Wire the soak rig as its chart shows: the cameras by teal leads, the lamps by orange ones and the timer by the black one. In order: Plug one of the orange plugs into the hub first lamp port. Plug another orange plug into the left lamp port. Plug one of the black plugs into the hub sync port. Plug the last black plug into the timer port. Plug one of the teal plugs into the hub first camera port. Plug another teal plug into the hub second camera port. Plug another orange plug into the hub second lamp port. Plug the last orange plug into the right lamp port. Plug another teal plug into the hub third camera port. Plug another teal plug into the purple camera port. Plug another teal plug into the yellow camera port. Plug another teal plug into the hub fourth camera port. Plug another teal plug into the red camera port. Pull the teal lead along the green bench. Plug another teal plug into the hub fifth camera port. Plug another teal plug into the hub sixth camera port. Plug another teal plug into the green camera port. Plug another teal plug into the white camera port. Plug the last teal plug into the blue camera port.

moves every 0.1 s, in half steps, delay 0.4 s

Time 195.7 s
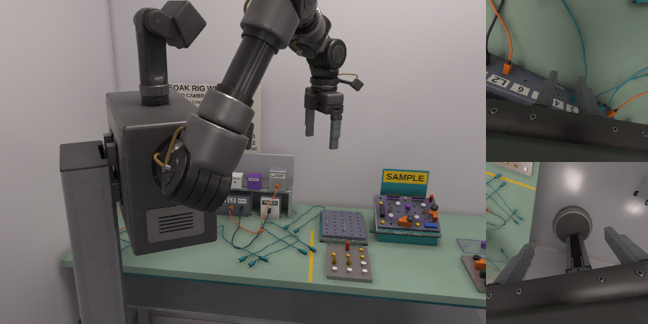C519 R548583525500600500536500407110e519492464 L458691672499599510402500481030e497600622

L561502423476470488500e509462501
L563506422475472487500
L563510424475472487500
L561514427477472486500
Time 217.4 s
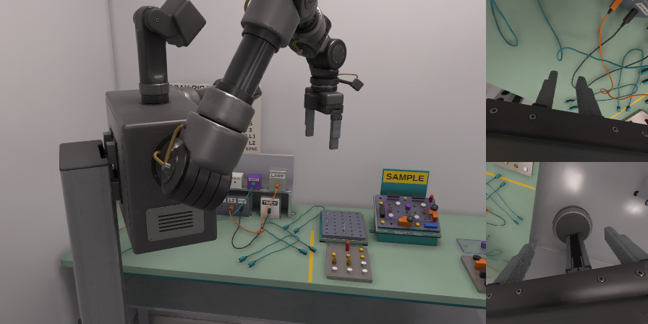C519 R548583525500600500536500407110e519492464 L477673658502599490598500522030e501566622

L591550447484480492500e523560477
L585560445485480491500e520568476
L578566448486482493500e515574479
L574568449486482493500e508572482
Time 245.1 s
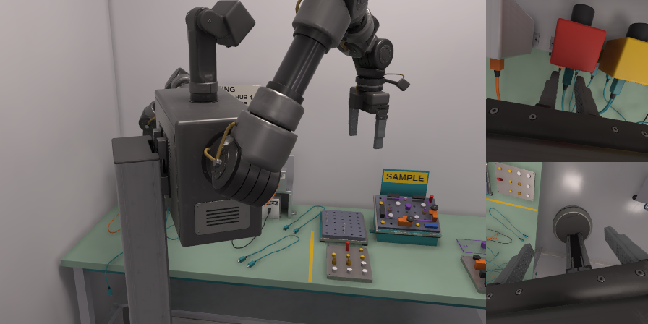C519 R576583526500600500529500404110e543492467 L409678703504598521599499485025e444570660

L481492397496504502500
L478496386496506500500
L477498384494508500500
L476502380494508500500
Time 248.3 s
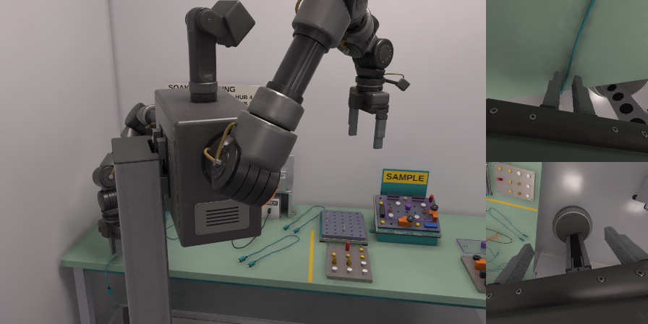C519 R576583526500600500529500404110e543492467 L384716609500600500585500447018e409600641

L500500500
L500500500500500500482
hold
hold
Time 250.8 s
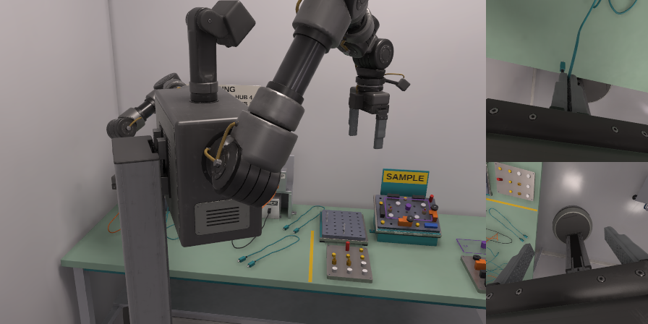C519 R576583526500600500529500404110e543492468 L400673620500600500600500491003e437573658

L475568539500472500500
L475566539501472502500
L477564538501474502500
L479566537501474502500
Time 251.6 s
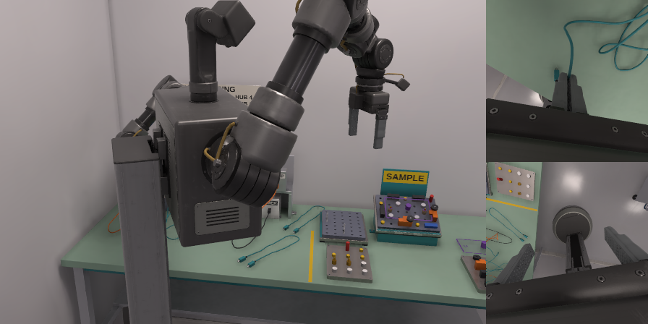C519 R576583526500600500529500404110e543492467 L395695637500600500594500533003e431578656

L482542525501484502500
L483540522501484502500
L483536522500484500500
L481536523502486499500
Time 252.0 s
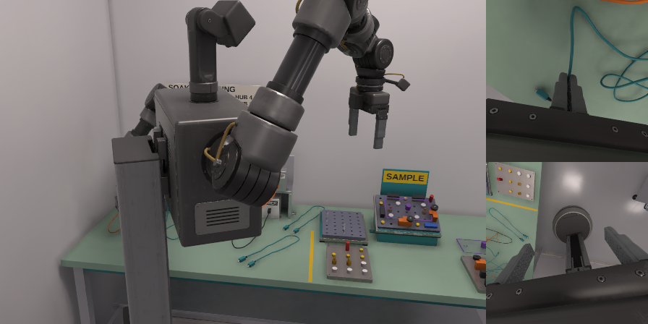C519 R576583526500600500529500404110e543492467 L391707643501600499588500548002e424585653

L481536523500486500500
L482536520500486500500
L490522513501490502500
L495508504
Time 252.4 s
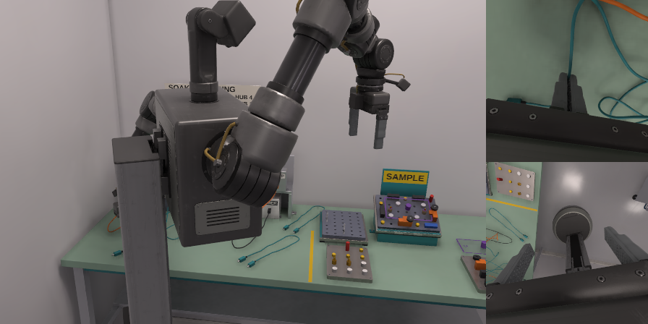C519 R576583526500600500529500404110e543492467 L387714648500600500582500557002e419591649

hold
hold
hold
L500500500500500500516
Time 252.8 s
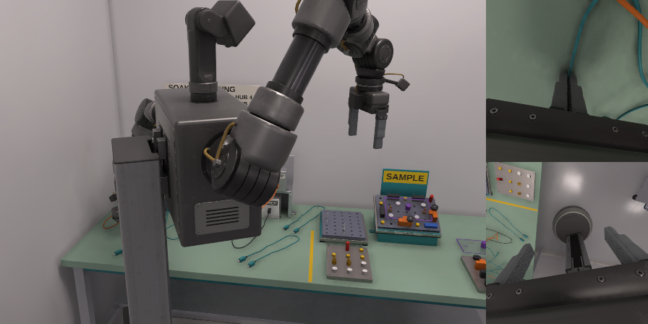C519 R576583526500600500529500404110e543492467 L385719651500600500578500563003e417595647

hold
hold
hold
L500484500
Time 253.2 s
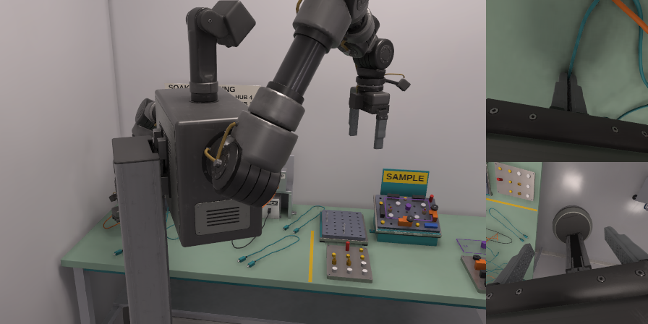C519 R576583526500600500529500404110e543492467 L385719651500600500578500563007e417595647

L500458500
L501438497
L506428498499502498500
L511424491499506498512
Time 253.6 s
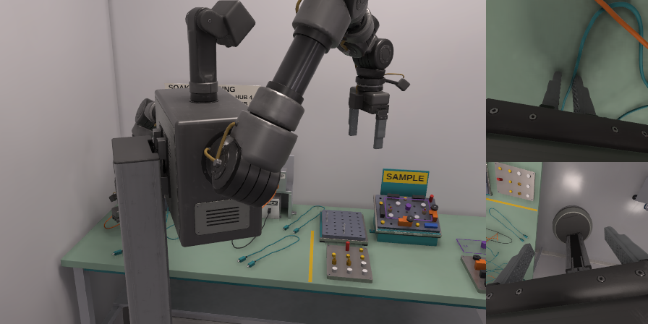C519 R576583526500600500529500404110e543492467 L385718651500600500578500563019e417595647

L521420483498510496500
L537418469496518495500
L551414457494526496500
L565416449492530497500
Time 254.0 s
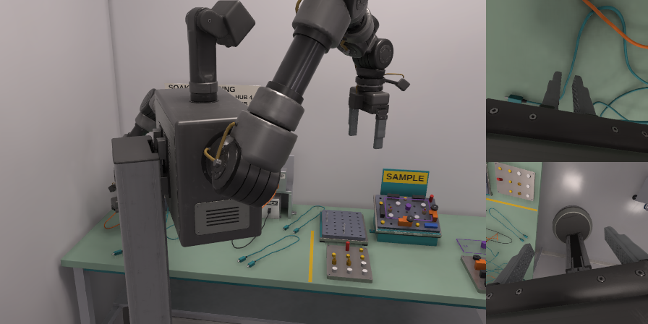C519 R576583526500600500529500404110e543492468 L386705650500600500579500562019e423585652

L575418445491534495500
L586426447489536494500
L595438452489538494500e589462515
L605452456488538496500
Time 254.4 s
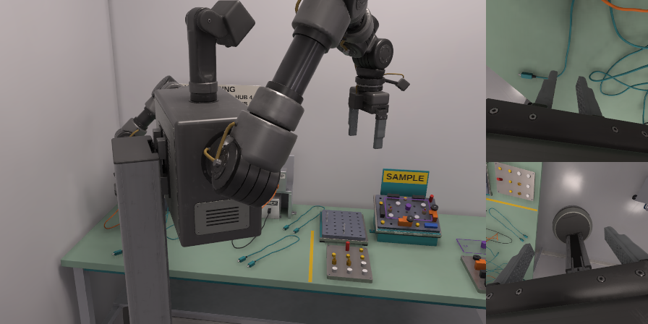C519 R576583526500600500529500404110e543492468 L395688643502600496587500549031e436575658

L611466460488540496500
L615474465488540496500
L619482468488540496500
L619488470487538499500
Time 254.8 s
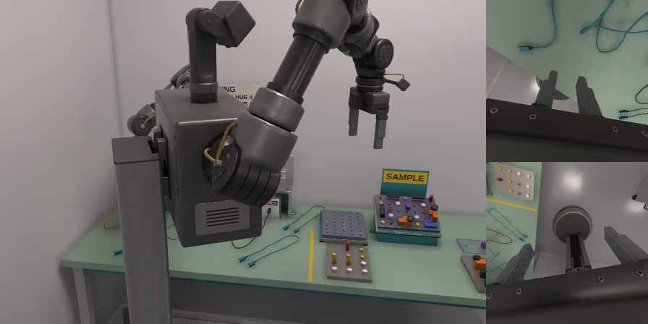C519 R576583526500600500529500404110e543493467 L413675633502599489597500525031e454566661

L620494471487538499500
L619500474487538501500
L618506477487538501500
L616512476488538503500
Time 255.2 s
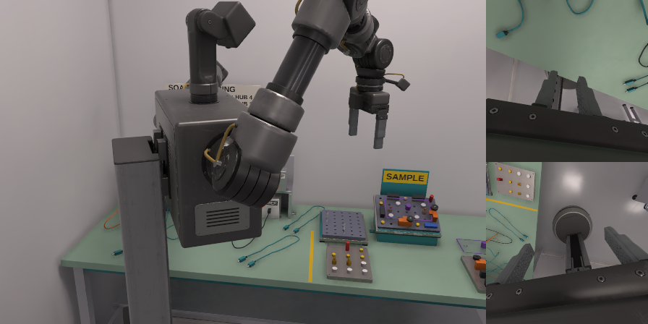C519 R576583526500600500529500404110e543493467 L436671626500598481600500498031e475558660

L614518476490536502500
L612528477491536504500e656530417
L609538476491536504500e671560390
L602552475491534504500e662582374
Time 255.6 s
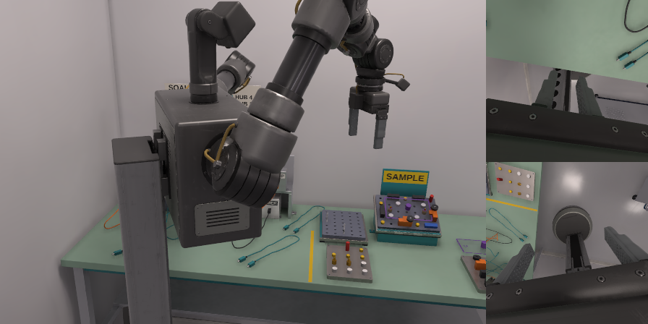C519 R576583526500600500529500404110e543493467 L460672621493596474596500472031e500555652

L593566474491532504500e632600369
L583578476493530503500e600608371
L575588477493528503500e576618371
L562584483494524502500e550606386
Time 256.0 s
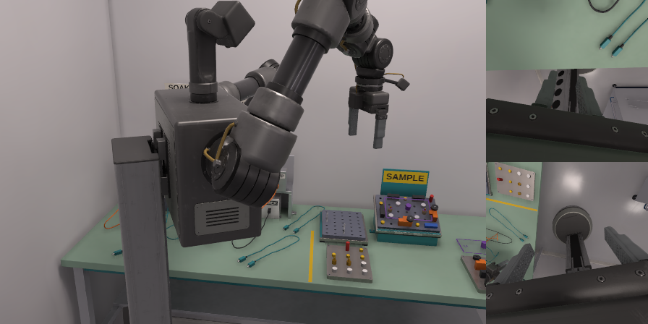C519 R576583526500600500529500404110e543492467 L482680617483594471586500449031e532565631

L552572485497520503500e528592406
L537550489498514501500e514562436
L517522495e505530470
L505506502e501510491
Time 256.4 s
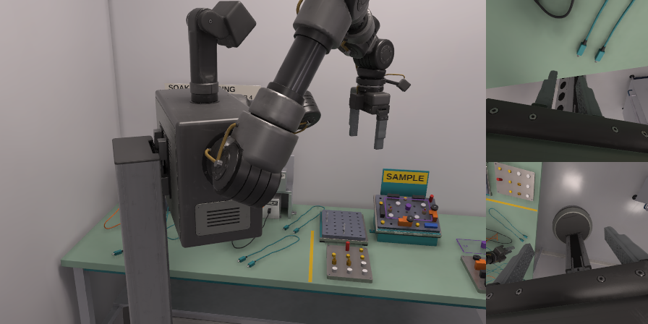C519 R576583526500600500529500404110e543492467 L497696612474592470575500434031e548587606

hold
hold
hold
hold
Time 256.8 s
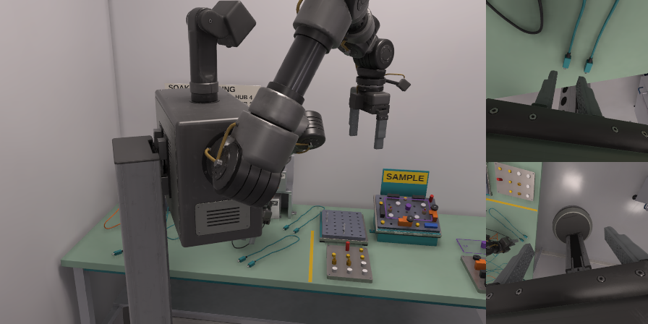C519 R576583526500600500529500404110e543492468 L502703610471591471570500429031e550596597

L500498500
hold
hold
hold
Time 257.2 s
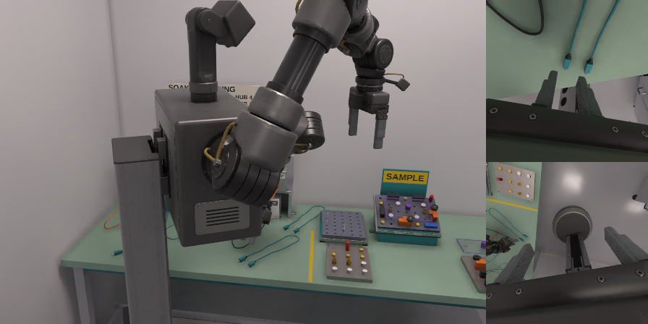C519 R576583526500600500529500404110e543492467 L502703611472591471571500429031e550596597

L491522493500500500493e498530484
L485542485e491564469
L482552482e486576462
L487546484e486564467
L489538489e486550478
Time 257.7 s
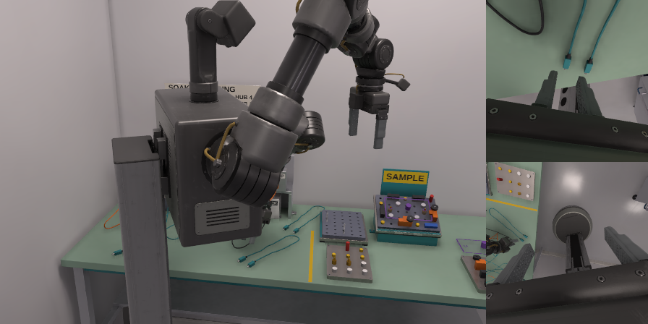C519 R576583526500600500529500404110e543492467 L501704610472591471571500429031e549597597

L493530494e489538483
L496528495e488532488
L497526497e489528489
L499516498e492518492
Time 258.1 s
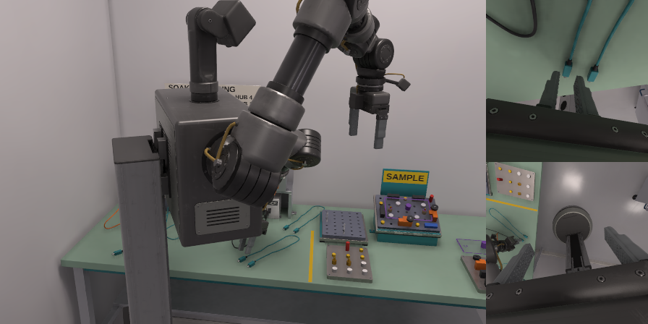C519 R576583526500600500529500404110e543492467 L498713607471591471570500429024e547611590

L499506498
hold
L500500500500500500477
hold
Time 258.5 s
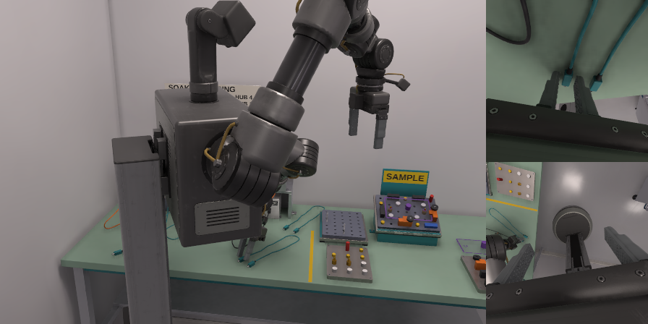C519 R576583526500600500529500404110e543492467 L498718607471591471571500429024e545616588

hold
hold
hold
hold
hold
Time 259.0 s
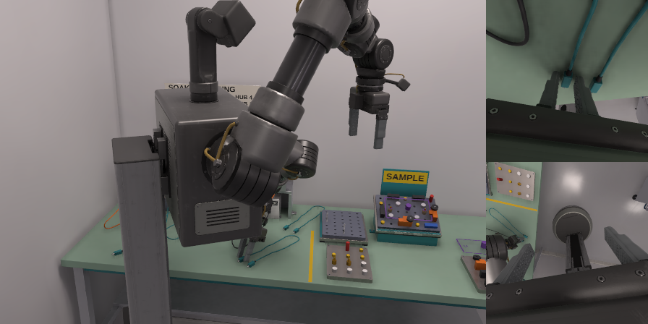C519 R576583526500600500529500404110e543492467 L498718607471591471571500429015e544616588

hold
L500470500
L498440501
L494418502498504501500
L486412504494508500500
L473404513489518500500
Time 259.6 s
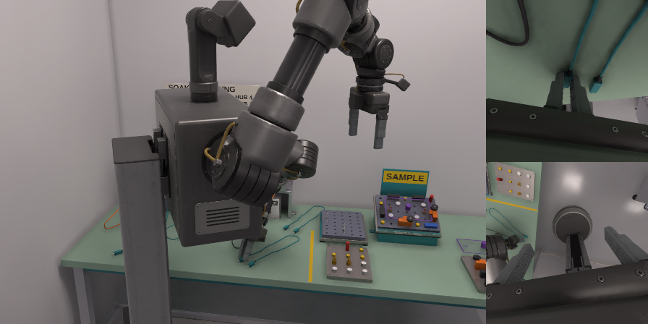C519 R576583526500600500529500404110e543492467 L498717607471591471570500429012e545615588

L459396521483528501500
L450392525479534502500e510432544
L448390526480536504500e509420546
L448390526478538505500e508426534
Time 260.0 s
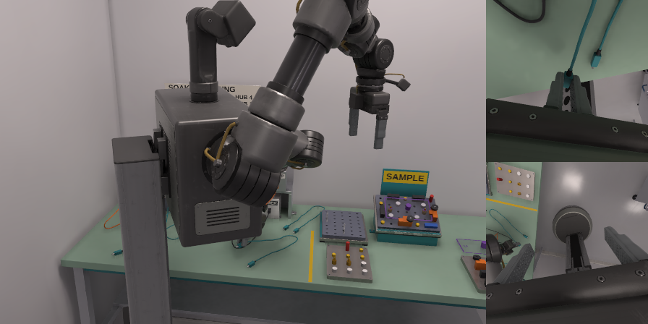C519 R576583526500600500529500404110e543492468 L495699608470591470566497425012e549606589

L447392524479538507500
L448394526482538508500
L449396528482538508500
L452408531484538509500
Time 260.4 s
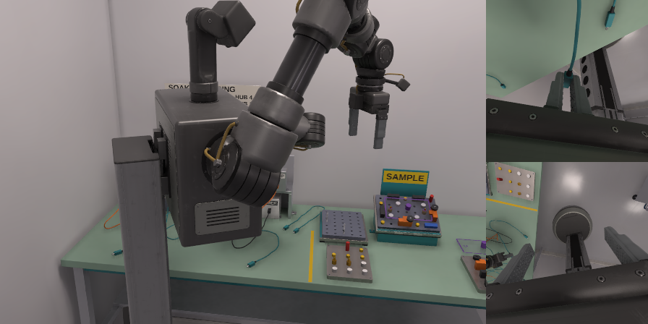C519 R576583526500600500529500404110e543492467 L485678613461586467546487412012e551592597

L456422534488540507500
L462440538492542508500
L465454541494542507500
L470470543497542503500
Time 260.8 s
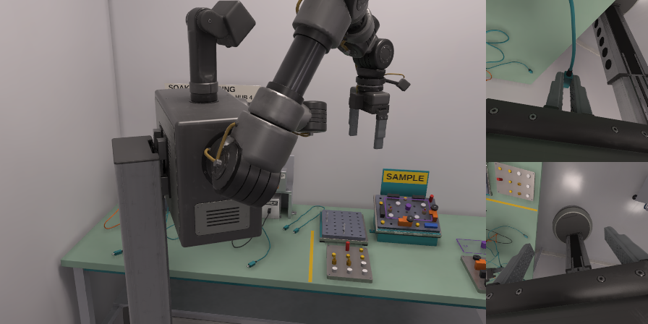C519 R576583526500600500529500404110e543492467 L476657619449580469523478405012e552583598

L472482547500542500500
L474494548502544499500
L479504548504542498500e501518491
L483512548503542497500
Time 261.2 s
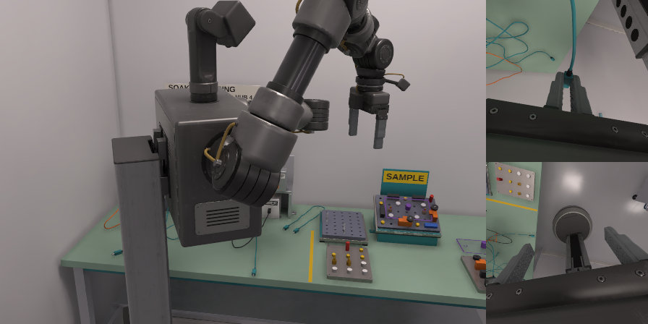C519 R576583526500600500529500404110e543492468 L469648627440577481497474404012e553583595

L486518549504542494500
L488526548505542491500
L490532550505540491500
L491536551504540490500
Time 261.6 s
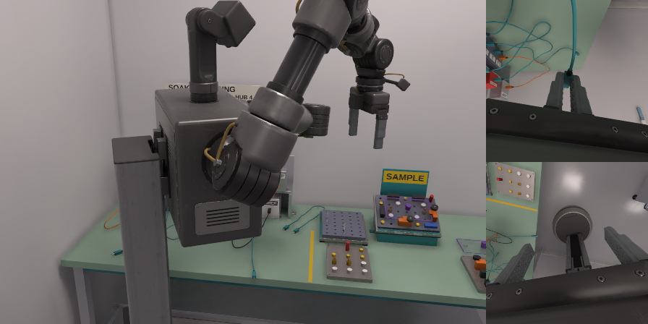C519 R576583526500600500529500404110e543492467 L465648636438578500468476408012e553586594

L493540551502540490500
L493542551502540488500
L495544550501540487500
L495544550501540487500
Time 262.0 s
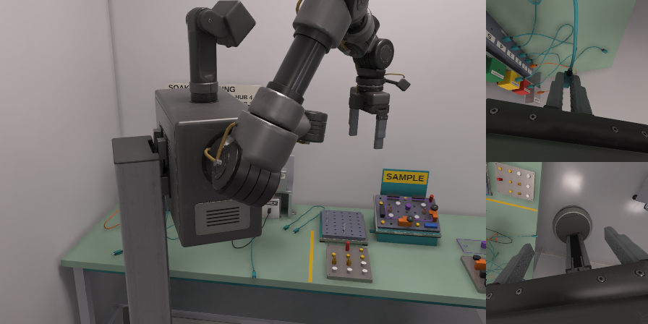C519 R576583526500600500529500404110e543492467 L463654646445582519442480421012e550593598

L494544548501540487500
L495544550499540487500
L495544550499540487500
L494542548497540488500
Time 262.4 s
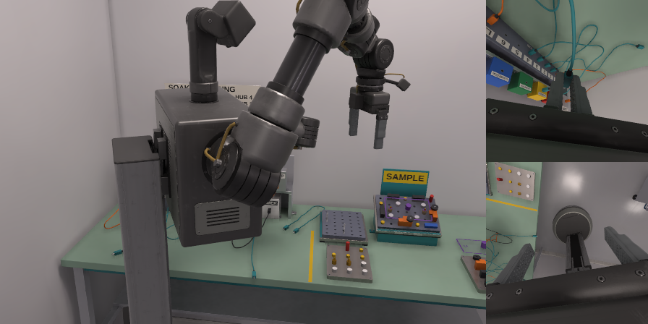C519 R576583526500600500529500404110e543492467 L462663656459585533422486439012e545600607

L494542548497540488500
L495544550495540489500
L496550552495540489500
L499562555494540492500e430520555
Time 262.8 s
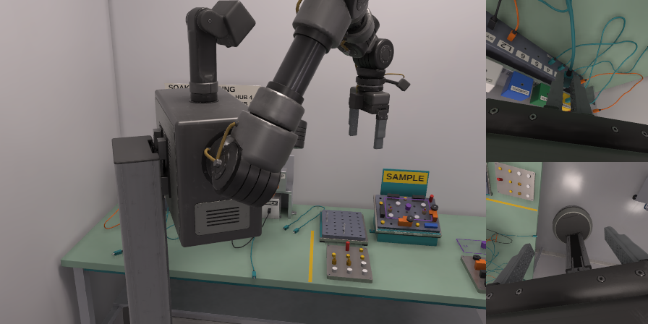C519 R576583526500600500529500404110e543492467 L461672666477588541407493464012e535604620

L502574558495540493500e436538538
L505578554498534496500e448558511
L507576547499526498500
L506562534500516500500
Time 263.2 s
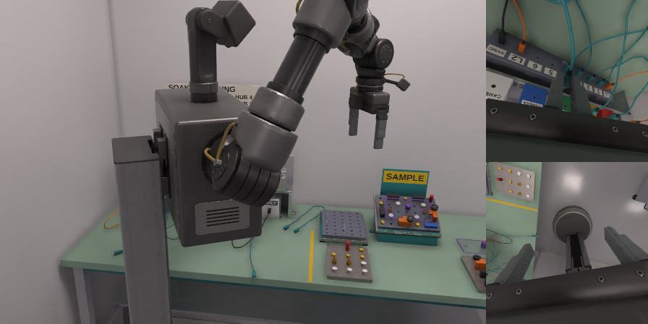C519 R576583526500600500529500404110e543492467 L460682677495591541400498491012e522607632

L506548524500510500500
L505540517502506499500
L504540516500506500500
L502540516500506500500
